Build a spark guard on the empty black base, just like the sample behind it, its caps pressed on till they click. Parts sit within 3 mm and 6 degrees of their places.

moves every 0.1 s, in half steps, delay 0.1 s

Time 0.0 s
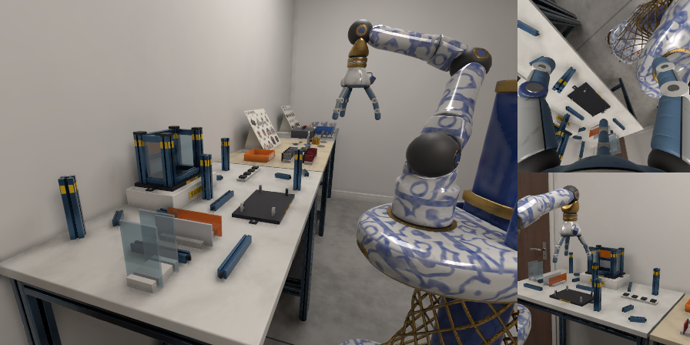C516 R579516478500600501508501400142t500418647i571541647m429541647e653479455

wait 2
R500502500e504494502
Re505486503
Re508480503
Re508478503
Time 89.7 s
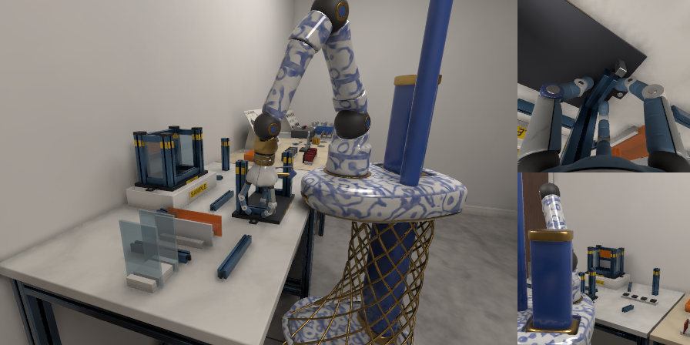C516 R502584432492599508468505405042t500472647i522514646m472516647e545451440

Ri509503502m503498500
R500502497i508503502m503498500
R500494497
R500482497
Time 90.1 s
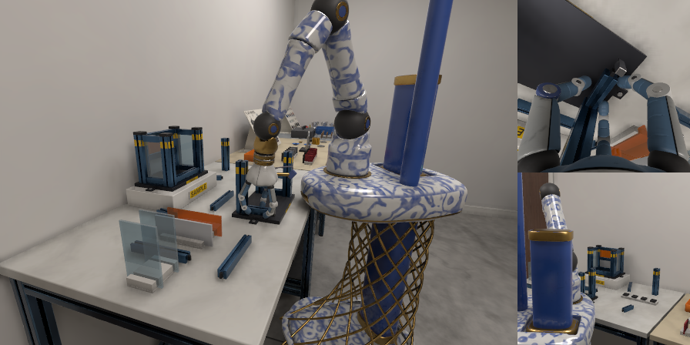C516 R502584432492599507468505405044t500471647i527515645m474515647e545451440

R500464500i500500501
R500446500i494497500
R500426500
R500408500i495498499
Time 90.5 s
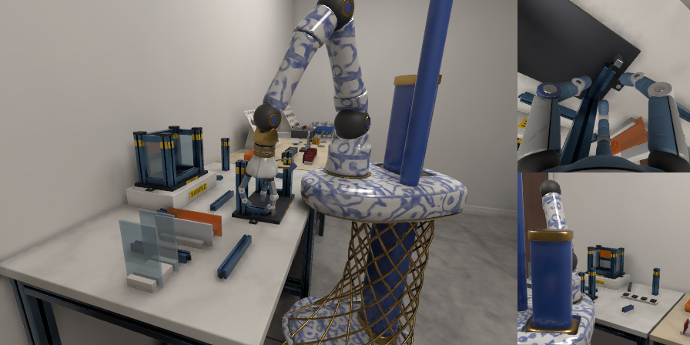C516 R502576432492599508468505405046t500471647i531517647m475514647e550447444

R500398500
R500396500
R499400501
R498404504
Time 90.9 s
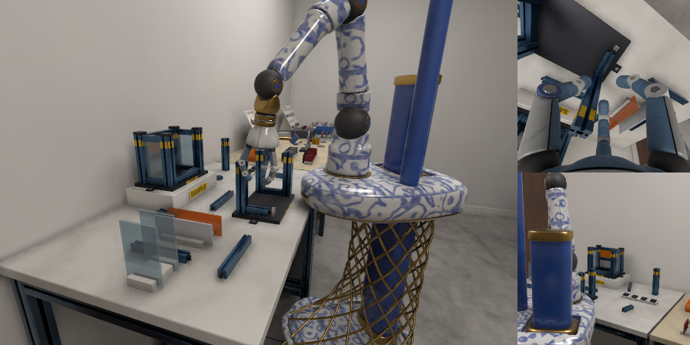C516 R502555432492599507468504405043t500471647i526515647m475514647e562440457

R493418517
R488442535500502497500
R480468558
R473490581500504497500
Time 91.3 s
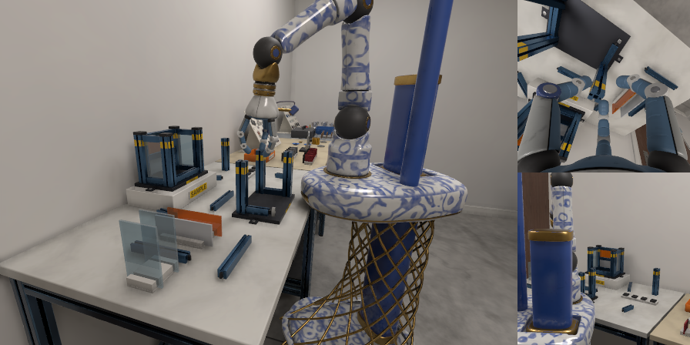C516 R501537436492599507468504405043t500471647i526515646m475514647e569438466

R469500595499504499500
R468504599499504499500
R468506599499504499500
R466506600500506500500
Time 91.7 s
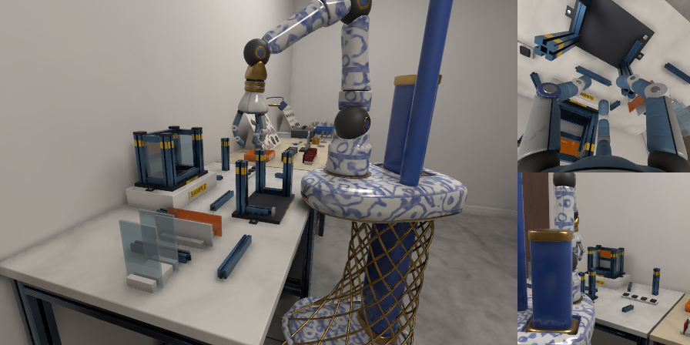C516 R494536455494600506465503406043t500471647i526515646m475514647e569438469

R466504600500506500500
R466504600500504500500
R466506600500504500500
R468506599500504500500
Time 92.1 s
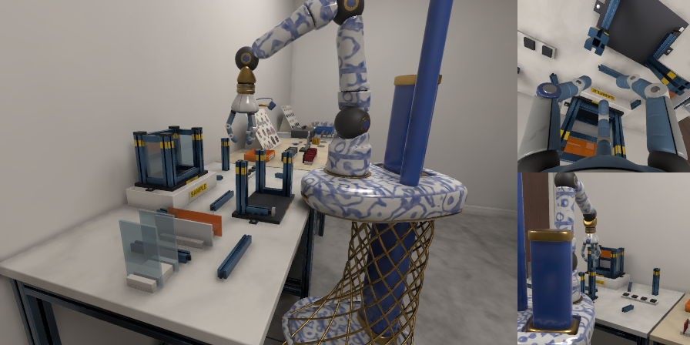C516 R487537477495600504462502407043t500471647i526515646m475514647e563439468

R466506600500504500500e440518487
R466506600500504500500
R465504599501504499500
R468504599500504500500
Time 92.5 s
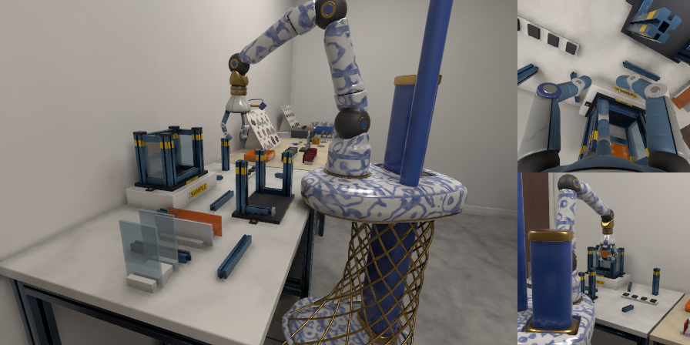C516 R480539499497600503459501409043t500471647i526515646m475514647e549443466

R466506600500506500500
R466506600500506500500
R468506599500504500500
R469504600500504500500
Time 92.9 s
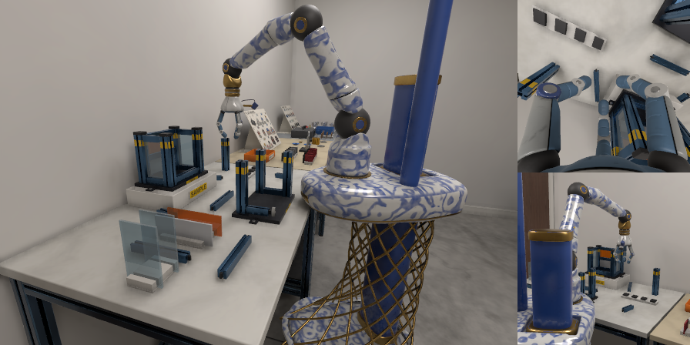C516 R472540521498600502456501410043t500471647i526515646m475514647e534450472

R468504599500504500500
R466506597500504500500e446556562
R466506597500504500500e451562568
R466506597500504500500e459570577
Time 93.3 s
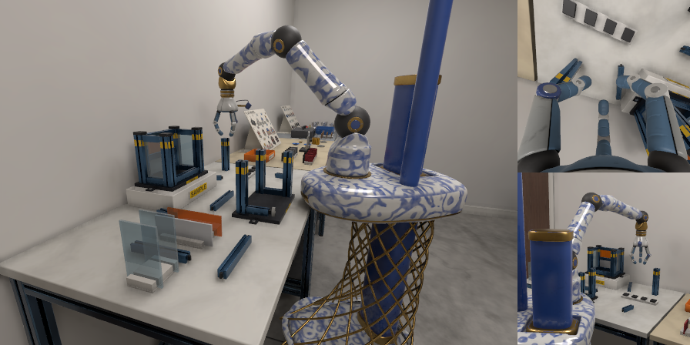C516 R465541544500600501453501412043t500471647i526515646m475514647e521462486

R470504586499504501500e470568578
R477504567499504501500
R485502540
R493500517
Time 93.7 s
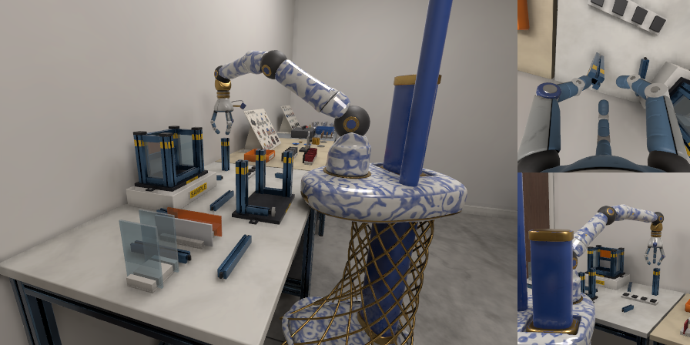C516 R459542562501600500451500413043t500471647i526515646m475514647e514477502

hold
hold
hold
hold
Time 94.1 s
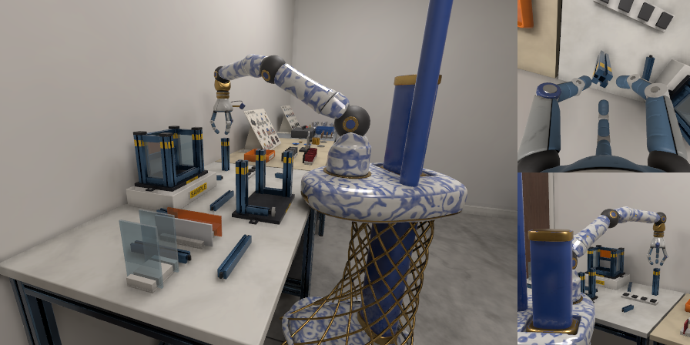C516 R458542564500600500450500413043t500471647i526515646m475514647e514479505

hold
R503522500t500494500i505503500m495503500
R503544500500498500500t500490500i508505500m491505500
R503554500m492505500
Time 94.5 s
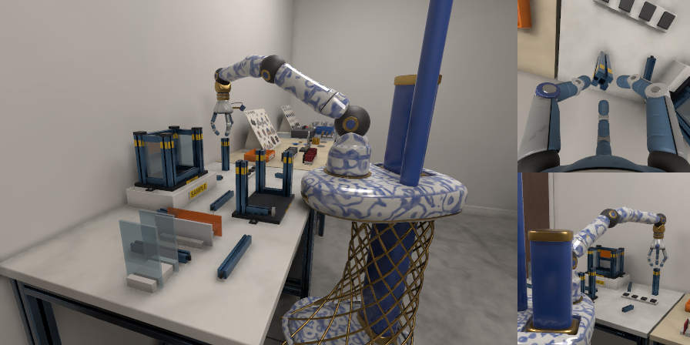C516 R459546564500600500451500413047t500468647i528516647m473515647e514479504

R503556500
R501548499i502501500
R500536500
R500518500
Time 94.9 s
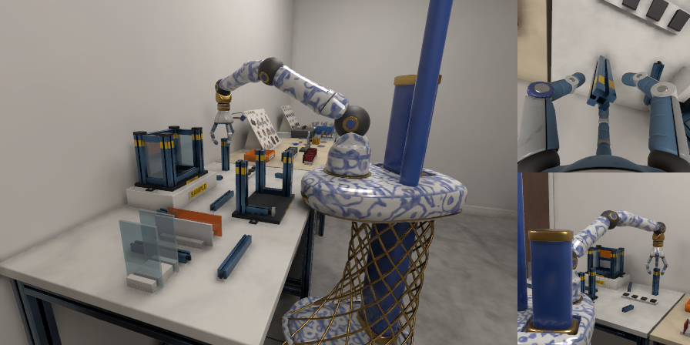C516 R459557564500600500451500413062t500461647i533520647m466519647e512481504

R500504500
hold
hold
Rt500514500i492495501m508495501
hold
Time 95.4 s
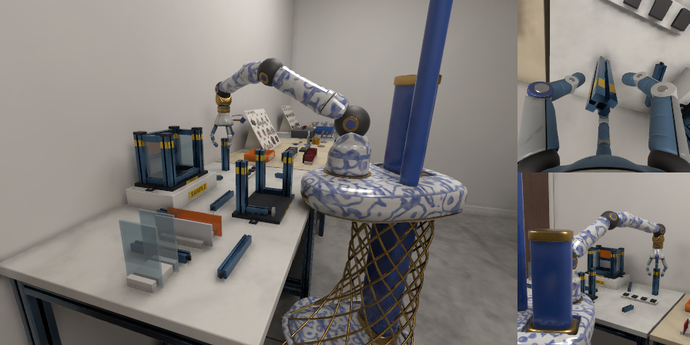C516 R459558564500600500451500413062t500461647i533519647m466520647e512481504

Rt500514500i491495501m509495501
Ri490494499m510494499
Ri492495499m509495499
hold
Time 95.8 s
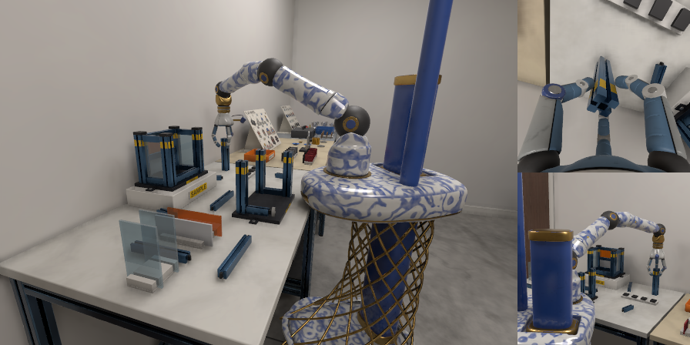C516 R459558564500600500451500413035t500476647i523513647m477513647e512481504

Rt500501500i495497499m505497499
Rt500502499i491496498m508497498
Rt500504499i488496497m510496497
Ri486495496m512495496
Rt500506498i485495494m514495494
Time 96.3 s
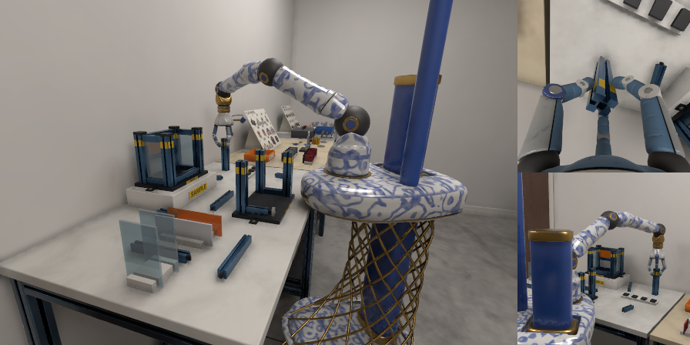C516 R459558564500600500451500413031t500476647i521511648m479511648e512481504

Rt500507497i484496493m516495493
R500496500
R499472499
R502446493500502500500
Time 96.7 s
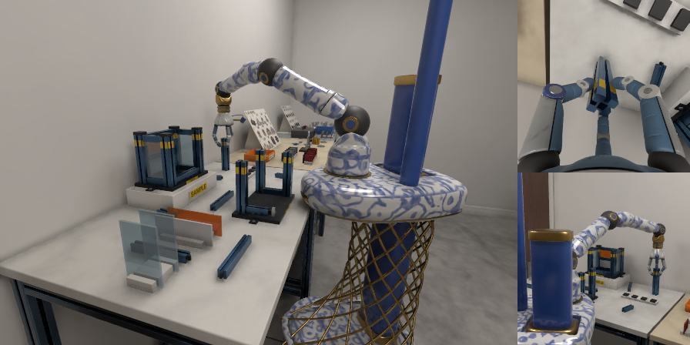C516 R459557564500600500451500413030t500477647i520511648m479511647e512481504

R508438476500508500500
R515444457500514500500
R524452430500520500500e519440432
R529458412500526500500e524436416
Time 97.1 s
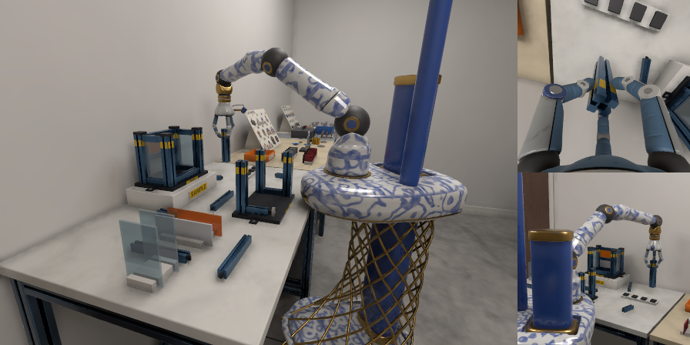C516 R461545558499600500445500417030t500477646i520511648m479511647e515473499

R531460405499530499500
R532462404499530499500
R532462404499530499500
R531462403499530499500
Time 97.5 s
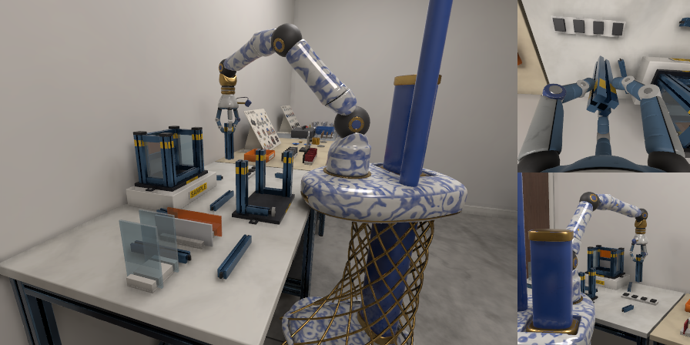C516 R468537537499600500428499431030t500477646i520511648m479511647e523459481

R531462403500528497500
R532462404500528497500
R533462406499528499500e566464457
R532462404499528499500
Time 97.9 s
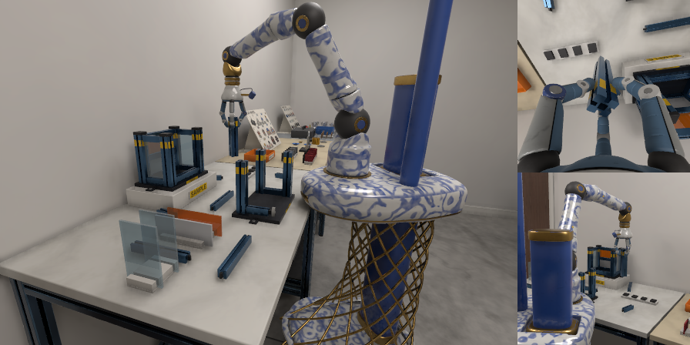C516 R475529516499600501415500448030t500477646i520511648m479511647e537448469

R534462403497528497500
R535462404497526497500
R536462406499526499500
R536462406499526499500
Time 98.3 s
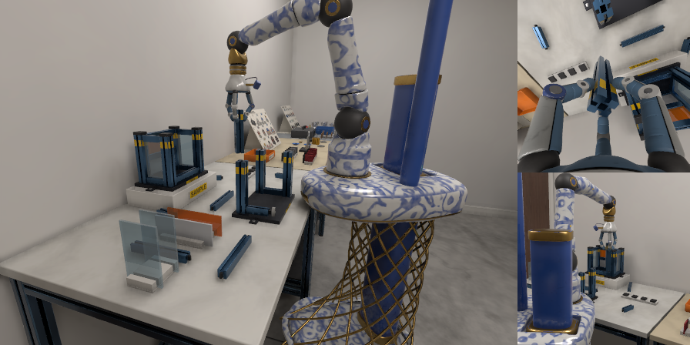C516 R482520494499600501406500466030t500477646i520511648m479511647e554441464

R538466407499526499500
R538472407499526499500
R538496410499526499500
R539522411499526499500
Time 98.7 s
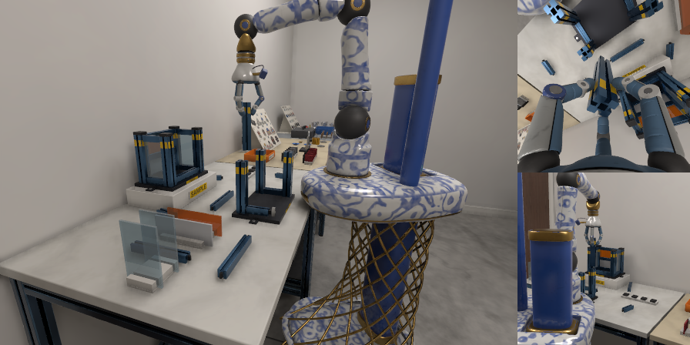C516 R490514474499600501401499486030t500478646i520511648m479511647e570438473

R539538414499524499500
R539544414499524499500
R542548414497524500500
R543550413499524501500
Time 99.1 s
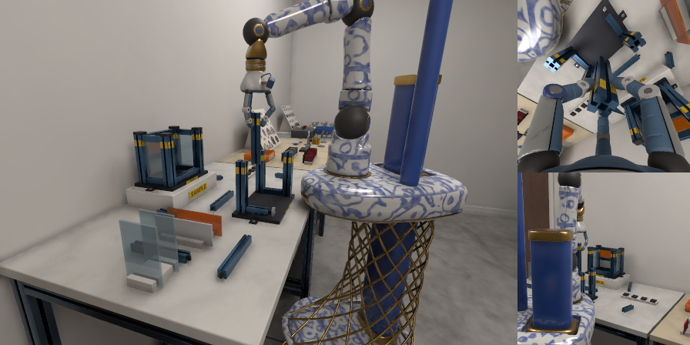C516 R499523455499600501400499505030t500478646i520511648m479511647e574438477

R543548416499524501500
R541548417497524500500
R538550426499522499500
R533550438499520499500
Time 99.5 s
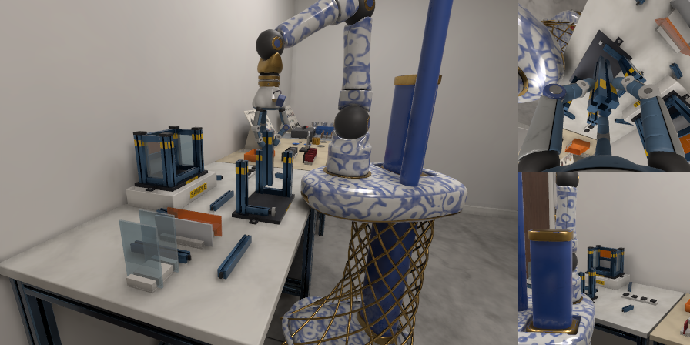C516 R508534437499600501403499523030t500478646i520511648m479511647e574438474

R521550460497512500500
R508546485499506501500
R502528496
hold
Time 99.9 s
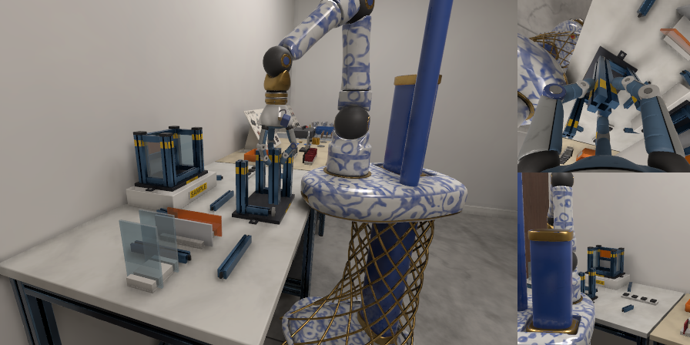C516 R512545430499600502405499531030t500478646i520511648m479511647e570438467

hold
hold
hold
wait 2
R500504521500498500500
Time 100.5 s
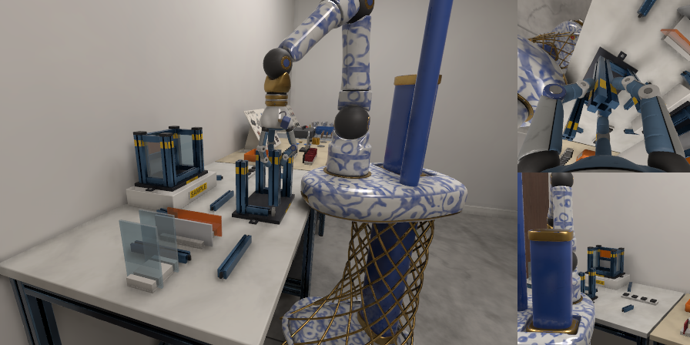C516 R512545430499600501405499531030t500478646i520511648m479511647e570438466

R501508540
R499516538500498503500
R500524524
R499530511
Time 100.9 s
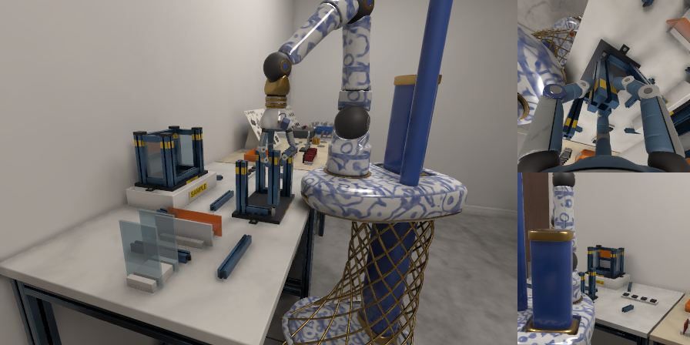C516 R512547436498600501404498529030t500478646i520511648m479511647e571438469

R500532503
R499520499
R499506496
hold
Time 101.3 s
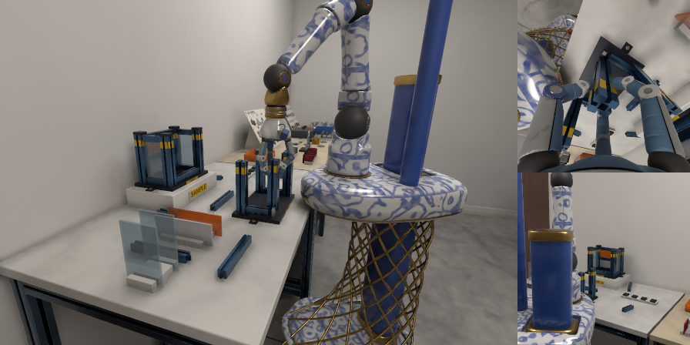C516 R512554437498600501404498529030t500478646i520511648m479511647e569438465

R499498496
R499498496
R500498497
hold
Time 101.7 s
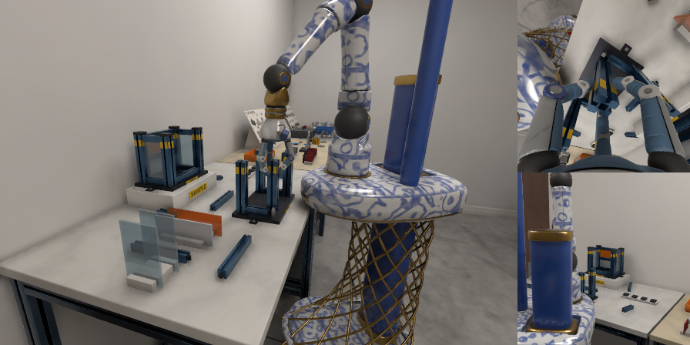C516 R512554436498600501404498529029t500478646i520511648m479511647e568439464

hold
R500498503
R501494504
R501478504
R500464500
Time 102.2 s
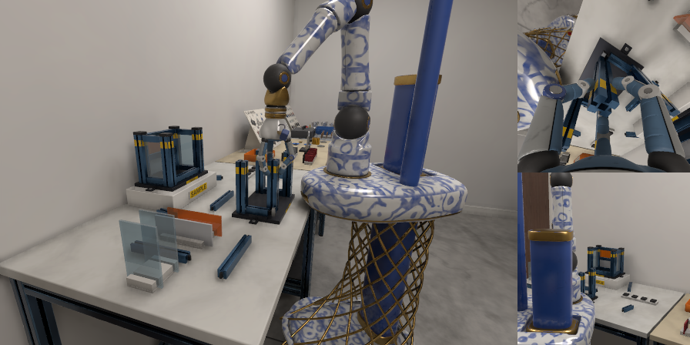C516 R512553436498600501404498529029t500478646i520511648m479511647e569438465

R501466489
R501476477
R500486467
R501492465
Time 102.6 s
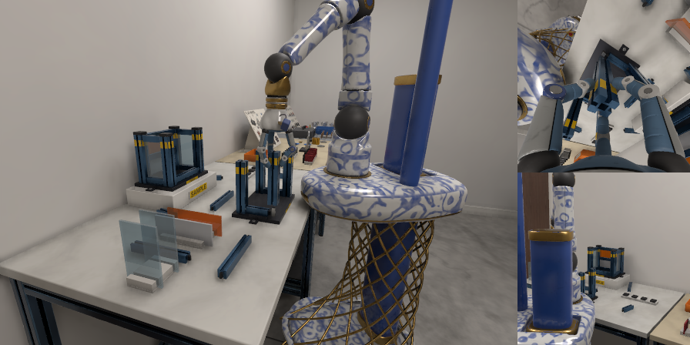C516 R512547434498600501404497529029t500478646i520511648m479511647e571438468

R501496477
R500498492
hold
hold
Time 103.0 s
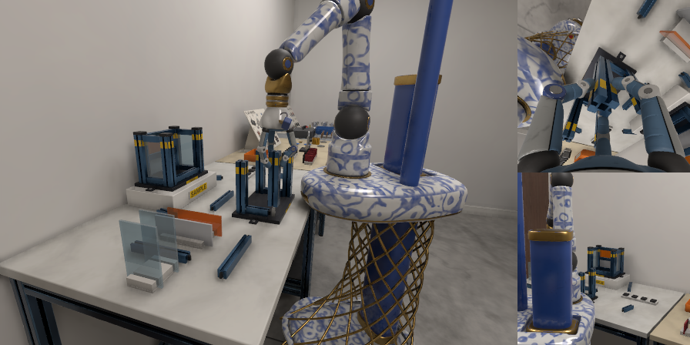C516 R512546429498600501404498529029t500478646i520511648m479511647e570438466

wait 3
R501500501
hold
R501502501
R500506500
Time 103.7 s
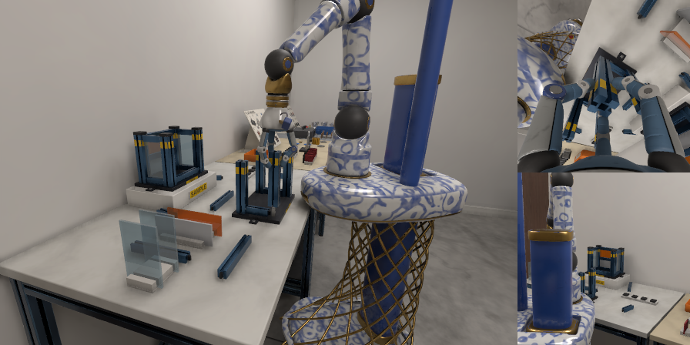C516 R512546429498600501404498529029t500478646i520511648m479511647e570438466

R500508500
R500510500
R501510501501498501500
R500510500
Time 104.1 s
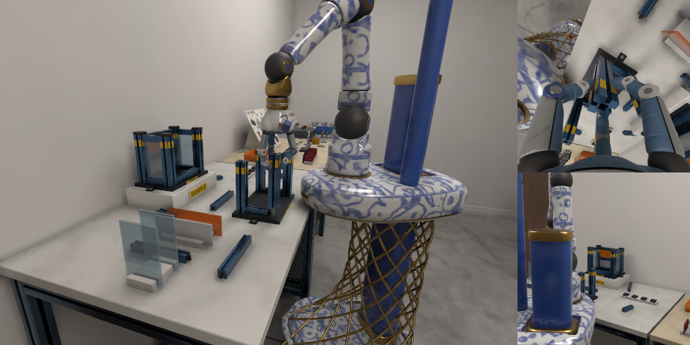C516 R512548429498600501404498529029t500478646i520511648m479511647e570438465

R500510500500498500500
R500510500
R500510500
R500510500
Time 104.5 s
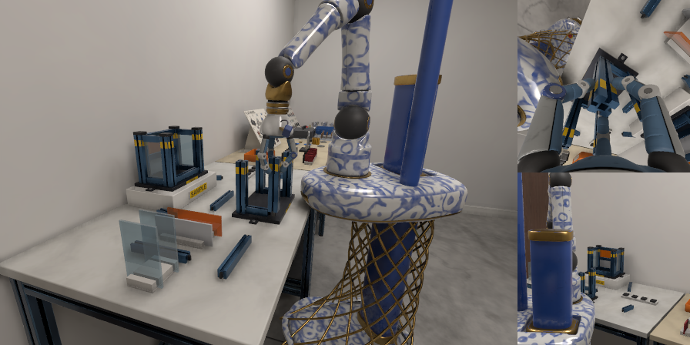C516 R512550429498600501404497528029t500478646i520511648m479511647e569439464

R500514500
R501516501
R500514500
R500512500
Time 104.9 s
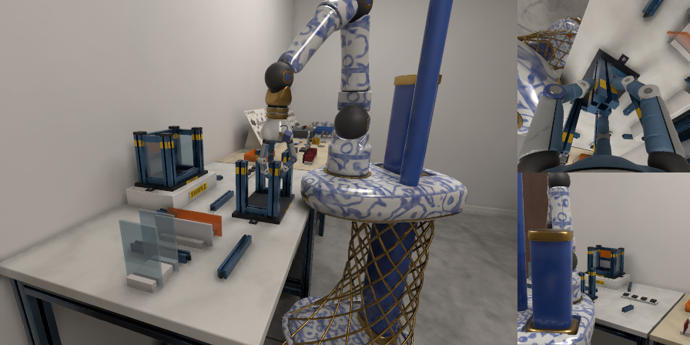C516 R512554429498600501404497528029t500478646i520511648m479511647e567439461

hold
hold
R500502500t500498501i497499498m504500498
Rt500498502i496498498m507500498
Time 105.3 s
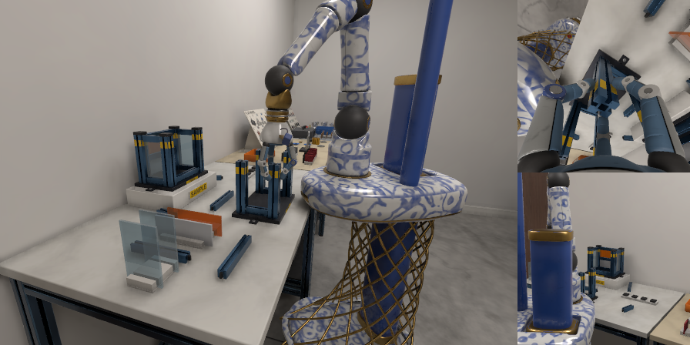C516 R512555429498600501404497528029t500478646i520511647m479511647e567439460

Ri496499498m506500498
R500502500t500501500i498499500m502500500
Rt500501498i499500500m500500501
Rt500500498i500501500m499500500
Rt500499499i501501500m499501500
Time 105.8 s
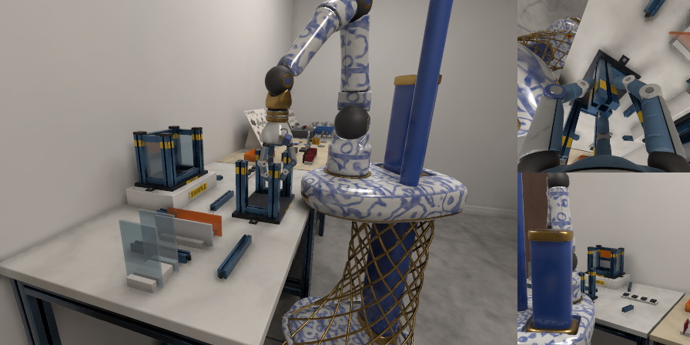C516 R513556429497600501404497528032t500477647i522511647m478511648e566439460

Rt500497500i502502500m498501499
Rt500494500i506504500m495504499
Rt500489500i509506499m491506499
Rt500492500i507505499m493505499
Rm496503500
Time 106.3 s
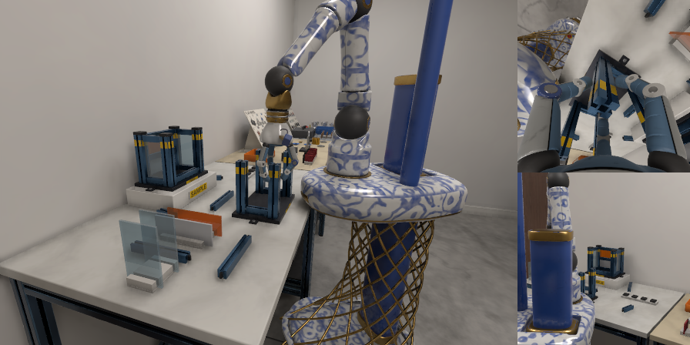C516 R513556429498600501404497528044t500471646i526514647m474514647e566439460

Rt500498500
hold
R500494500
R500472500
R500446500
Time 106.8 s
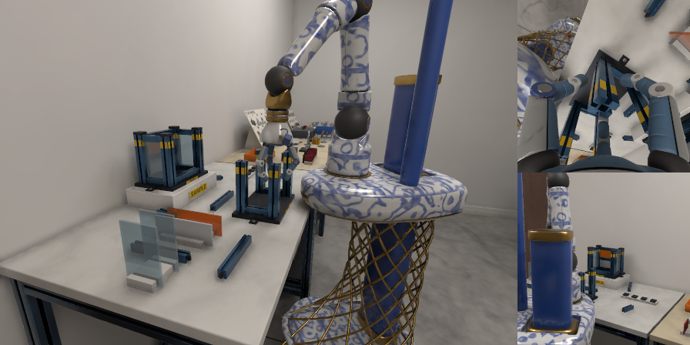C516 R512555429498600501404497528054t500465646i531518646m469517647e567439461

R500426503500498500500
R495422510500494500500
R486436529499486499500
R475458550499474499500e511500536
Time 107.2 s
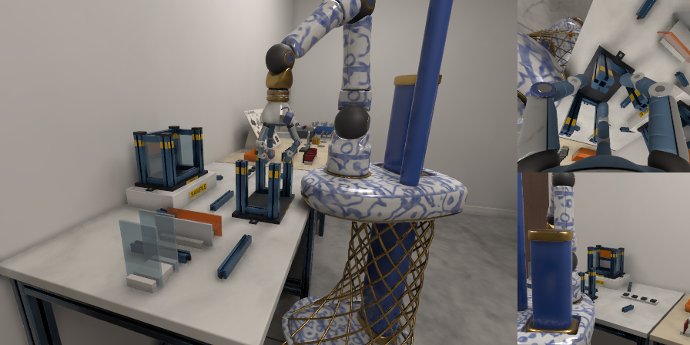C516 R512541430497600501403497526054t500465646i531518646m469517647e572438470

R462476569497462500500
R453486582494454503500
R450488591496450504500
R448488589496448504500
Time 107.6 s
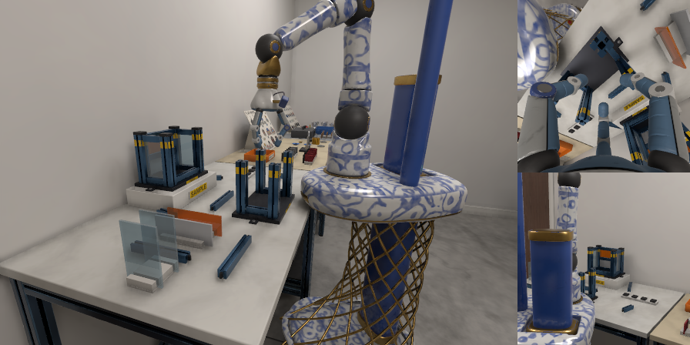C516 R504534444497600496400497499054t500465646i531518646m469517647e574438476

R444490588496448504500
R443490586495448507500
R440490586497448508500
R437488583497450508500
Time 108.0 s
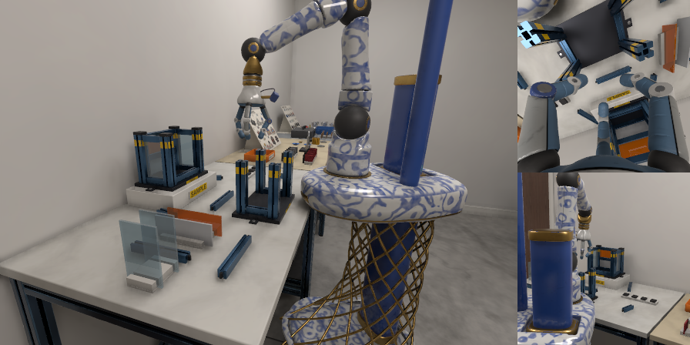C516 R492531464496599490408493461054t500465646i531518646m469517647e570438473

R433488581497450508500
R433490581498450510500
R433490581497452511500
R433490579497454511500
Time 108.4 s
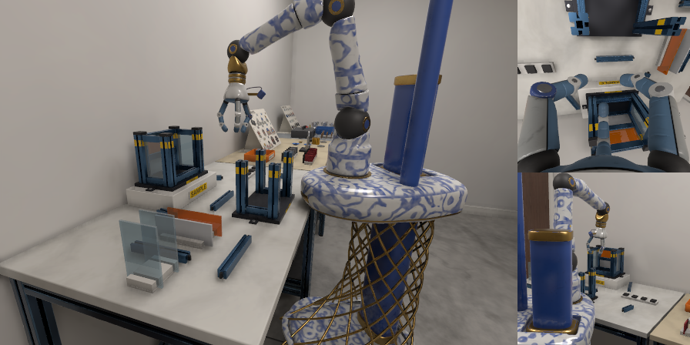C516 R478529482496599485430486430054t500465646i531518646m469517647e553442462

R432490577497454511500e411540518
R431492576497456511500
R432498571498458513500
R438510569499462511500
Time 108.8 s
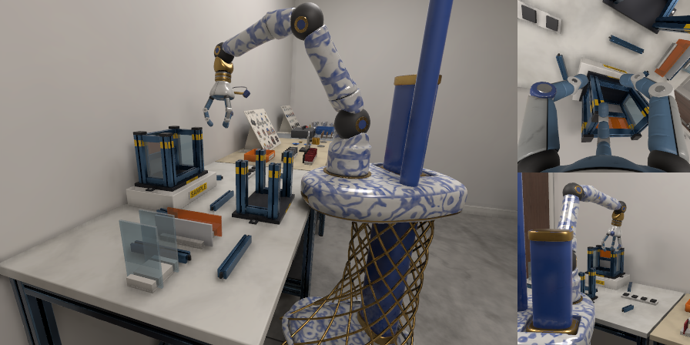C516 R463527499495598480460480411054t500465646i531518646m469517647e533451466

R450534555498468510500
R459558542497476508500
R467578535498482507500
R473590530501484507500e461544522
